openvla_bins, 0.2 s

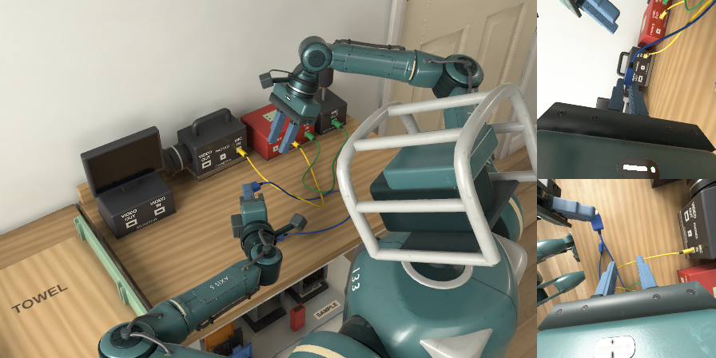R 22 -79 1299, -34 84 43, -55 -55 63, 34. L -43 29 1249, -17 -61 78, 5 78 62, 11. Base. Camera 988, -1 -75 -66

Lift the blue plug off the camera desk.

128 128 128 128 128 128 79 129 127 127 136 124 133 0 128 128 128
